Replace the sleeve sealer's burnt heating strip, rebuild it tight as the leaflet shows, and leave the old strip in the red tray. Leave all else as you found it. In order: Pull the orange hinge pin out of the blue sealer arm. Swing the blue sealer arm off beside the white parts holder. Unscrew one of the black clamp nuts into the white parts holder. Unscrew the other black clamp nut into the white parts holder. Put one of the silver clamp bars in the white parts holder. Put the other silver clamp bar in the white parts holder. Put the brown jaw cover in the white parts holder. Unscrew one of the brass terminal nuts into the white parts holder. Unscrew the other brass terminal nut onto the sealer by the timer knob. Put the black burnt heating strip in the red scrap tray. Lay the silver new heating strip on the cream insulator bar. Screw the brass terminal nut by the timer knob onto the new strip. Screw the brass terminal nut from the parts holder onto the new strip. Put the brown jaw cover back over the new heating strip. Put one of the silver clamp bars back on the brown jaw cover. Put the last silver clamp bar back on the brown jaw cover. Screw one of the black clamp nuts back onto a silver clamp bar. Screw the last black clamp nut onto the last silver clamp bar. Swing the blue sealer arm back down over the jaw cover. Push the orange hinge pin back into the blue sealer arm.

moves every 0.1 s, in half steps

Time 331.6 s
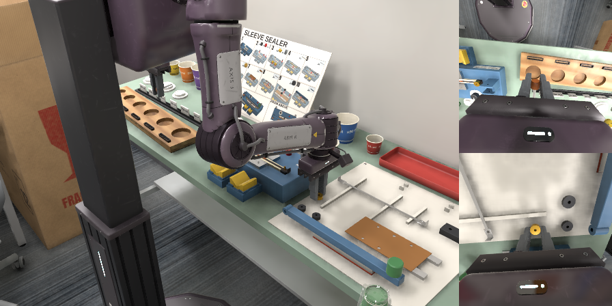C531 R549692502500600500423500436021e493612441 L437650586500600500436500577017e373547604

hold
R499500498
R499504498
R499504498
R499504498
R500504500
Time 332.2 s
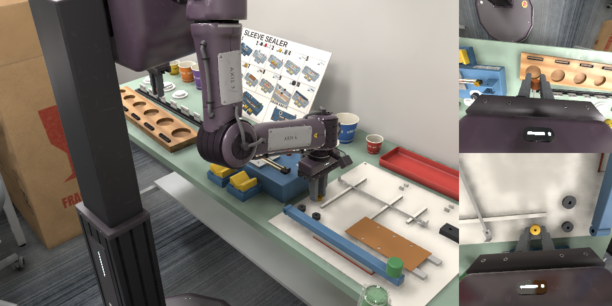C531 R549693502500600500423500436021e493612441 L437650586500600500436500577017e373547604

R499500498
R499496498
hold
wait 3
R499500498500500500515
R499498498500500500508
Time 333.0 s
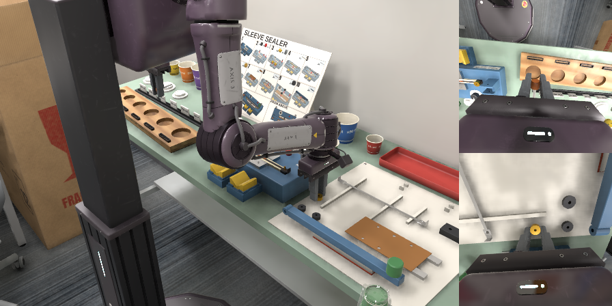C531 R549693502500600500423500436021e493612441 L437650586500600500436500577017e373547604

hold
hold
hold
hold
hold
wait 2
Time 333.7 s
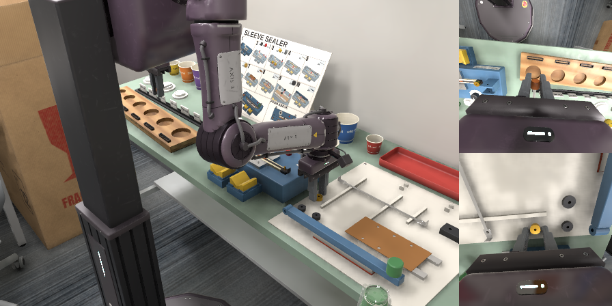C531 R549693502500600500423500436029e493612441 L437650586500600500436500577017e373547604

R499490498
R499480498
R498472499
R498462499
R494454500
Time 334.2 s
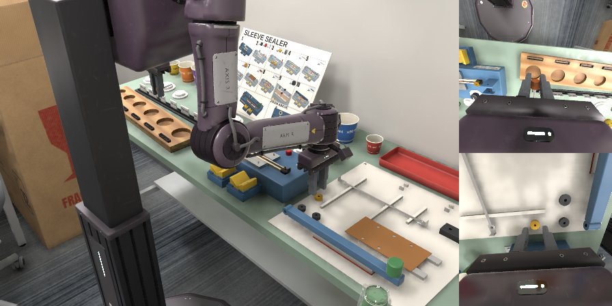C531 R549687502500600500423500436029e489612443 L437650586500600500436500577017e373547604

R488446502
R479440506
R470438511500502500500
R459454525500508500500
R451472538500514500500
